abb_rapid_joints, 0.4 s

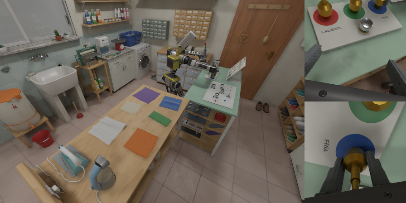R joints 73 72 -75 100 -95 89 -27, 421 -389 899, 0 0 -100, 80 -60 0, 37. L joints 84 5 -92 56 -49 55 116, 519 -142 952, -11 -77 -63, -99 14 0, 110. Torso joints 387. Base. Camera -1332 -1322 1797, 44 64 -63, 83 -56 1
T_ROB_R: MoveAbsJ [72.9,72.4,-75.3,99.7,-95.3,89.4,-26.7], vmax, fine, tool0;
T_ROB_R: g_MoveTo 36.6;
T_ROB_L: MoveAbsJ [84.2,5.1,-91.5,55.9,-49.2,54.6,116.1], vmax, fine, tool0;
T_ROB_L: g_MoveTo 110.0;
Set_torso [386.5];
Set_base [0.0,0.0,0.0];

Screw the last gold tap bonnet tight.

T_ROB_R: MoveAbsJ [74.1,72.5,-76.9,99.6,-94.9,88.8,19.4], vmax, fine, tool0;
T_ROB_R: g_MoveTo 32.5;
T_ROB_L: MoveAbsJ [84.2,5.0,-91.5,55.8,-49.2,54.6,116.1], vmax, fine, tool0;
Set_base [-0.1,0.0,0.0];
